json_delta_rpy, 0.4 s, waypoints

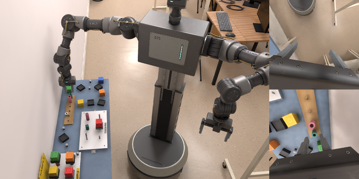R 247 -653 88, 0 0 -100, 48 -87 1, 36. L 464 351 372, 0 0 -100, 0 100 0, 110. Base. Camera 1271 253 1359, -67 -26 -70, -38 93 2

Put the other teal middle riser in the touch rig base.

{"right": {"position": {"x": -3.9, "y": -2.4, "z": -55.5}, "rotation": {"roll": 0.0, "pitch": 0.5, "yaw": -0.5}}, "left": {"position": {"x": 0.6, "y": 0.5, "z": -0.5}}, "base": {"forward": -0.1, "left": 0.0, "turn_left": 0.0}}
